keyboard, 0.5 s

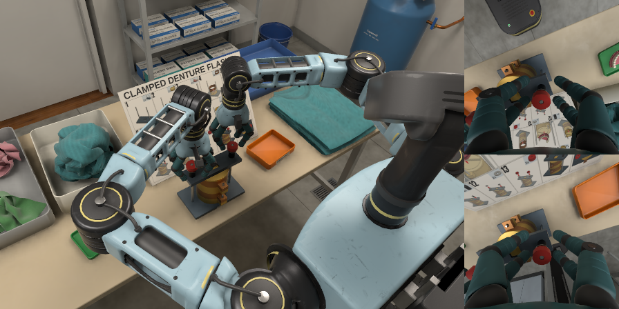R 43 717 707, 0 100 0, 96 0 30, 35, tips 19 -26 131, 19 25 131, -19 26 131, -19 -27 131. L -54 717 594, 0 100 0, -97 0 -26, 36, tips 19 26 131, 19 -26 131, -19 -27 131, -19 27 131. Base. Camera 900, 5 74 67, 100 -7 0

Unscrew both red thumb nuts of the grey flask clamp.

R> d18 r1 s9 e64 z5 ring 0 1 0 L> a15 r1 w8 e64 z4 middle 0 1 0 ring 0 -1 0
